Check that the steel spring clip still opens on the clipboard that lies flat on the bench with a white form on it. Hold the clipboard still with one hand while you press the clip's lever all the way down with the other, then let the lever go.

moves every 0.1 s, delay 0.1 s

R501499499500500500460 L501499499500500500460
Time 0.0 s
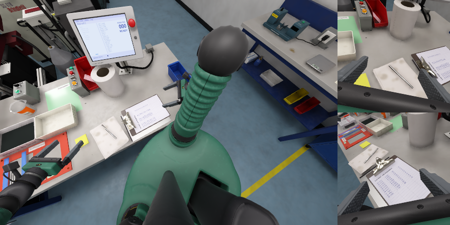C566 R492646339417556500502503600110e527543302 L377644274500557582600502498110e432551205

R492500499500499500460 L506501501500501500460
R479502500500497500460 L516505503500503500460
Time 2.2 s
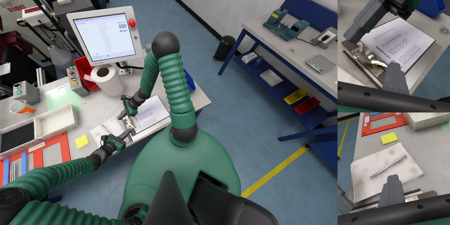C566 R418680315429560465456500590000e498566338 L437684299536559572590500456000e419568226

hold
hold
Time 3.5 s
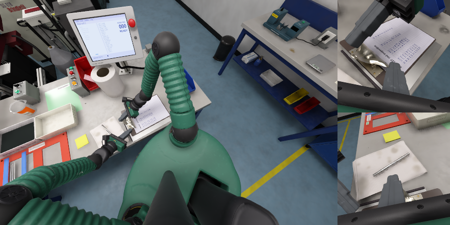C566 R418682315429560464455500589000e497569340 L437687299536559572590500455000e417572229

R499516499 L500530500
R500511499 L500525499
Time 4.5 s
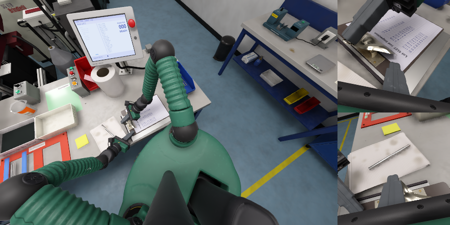C566 R417692314429559463454500589000e494578346 L437700300536558573590501456000e410584233

R497509498
R497510499
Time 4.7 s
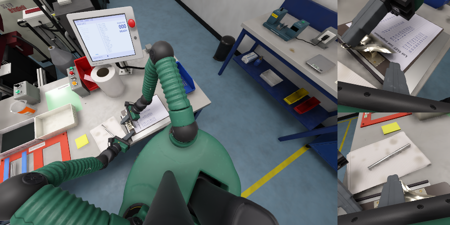C566 R417693314428559463454500589000e493580347 L437700300536558573590501456000e410584233

R498510499
R499509500
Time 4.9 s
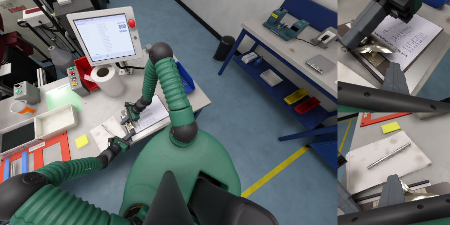C566 R416694314428559463454500589000e492581348 L437700300536558573590501456000e410584233

hold
hold
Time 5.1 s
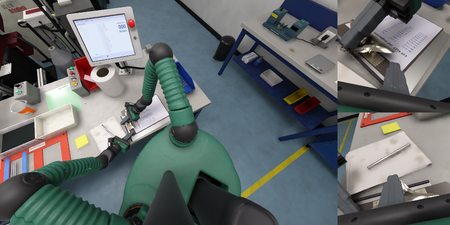C566 R415694314428558463454500589000e491582348 L436700300536558573590501456000e409584233

hold
R499506500
R500502501
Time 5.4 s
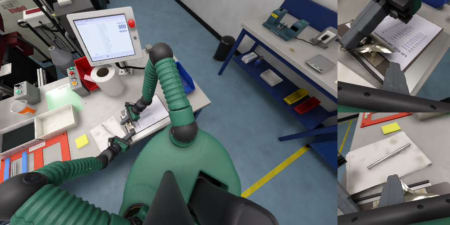C566 R416694314428558463454500589000e492582348 L436700300536558573590501455000e409584233

R502498501
R503495502
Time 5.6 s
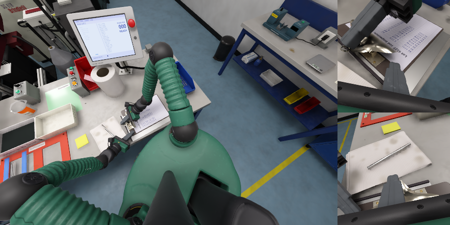C566 R416694314428559463454500589000e492581348 L437700300536558573590501455000e410584233

R504496503
R504497502
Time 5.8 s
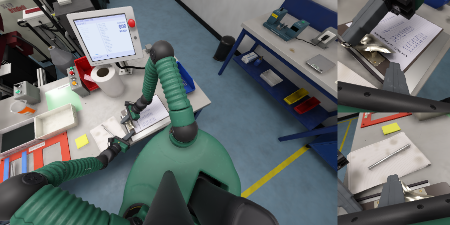C566 R417692314428559463454500589000e493579347 L437700300536558573590500456000e410584233

R503497502
R502496501
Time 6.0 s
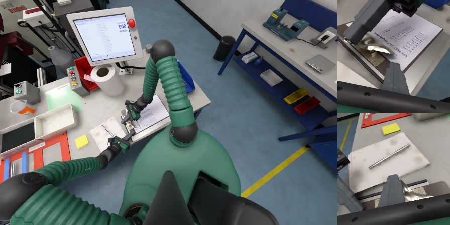C566 R418691315429560463454500589000e494578346 L437700300536558573590500456000e410584233

R500492501
R501487501 L500502498
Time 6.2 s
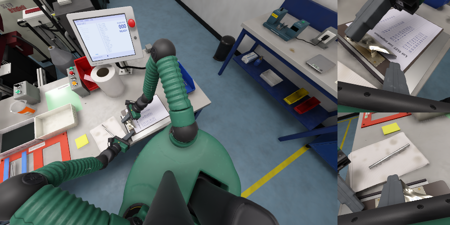C566 R419690315429560463454501589000e495577346 L437700300536558573590500455000e410584232

R510478504 L500485498e510482499
R518472507 L501467499e518468494
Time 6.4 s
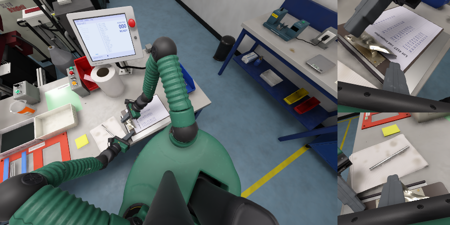C566 R420687315429560463454501589000e496574344 L437699299536559573590500456000e411584232

R515480505 L502471499
R507492500 L502488498
